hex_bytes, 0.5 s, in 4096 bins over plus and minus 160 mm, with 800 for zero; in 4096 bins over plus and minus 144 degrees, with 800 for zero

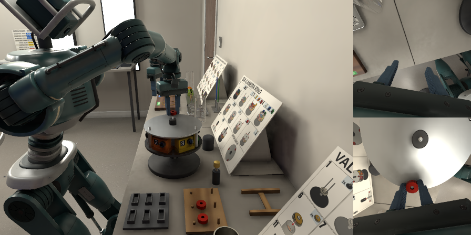R -22 325 872, 0 100 0, -93 0 -37, 26. L -93 308 1103, 0 100 0, -49 0 -87, 62. Base. Camera 505, -1 37 93, 100 2 0

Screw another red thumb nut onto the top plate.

7F47FF7F2800800800A6B8008008008008008006F5800800800
